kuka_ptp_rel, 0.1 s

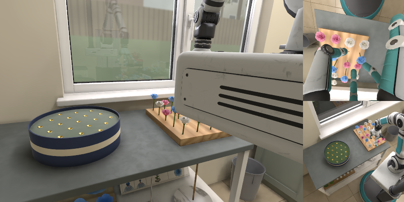R joints 27 19 127 3 34 -61, 431 -183 212, 2 2 -100, 86 51 3, 56, tips 0 -38 146, 112 -36 130, 20 28 146, -20 28 146, -112 -36 130. Torso joints 767. Base. Camera 8 370 347, 76 -59 -28, -61 -79 3

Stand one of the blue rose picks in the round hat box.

PTP_REL {A1 -0.86, A2 1.02, A3 -0.86, A4 0.60, A5 -0.29, A6 3.59}
GRIP(60.3)
